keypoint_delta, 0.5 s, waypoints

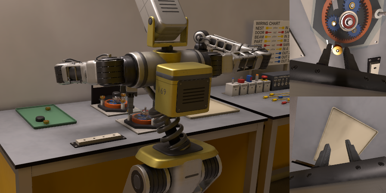R 274 387 1859, 0 100 0, -94 0 34, 40. L -45 489 1667, 0 100 0, 13 0 -99, 32. Base. Camera 1409, 1 25 97, 100 -4 0

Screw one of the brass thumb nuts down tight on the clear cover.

R500500500 L498499499495500533505500470
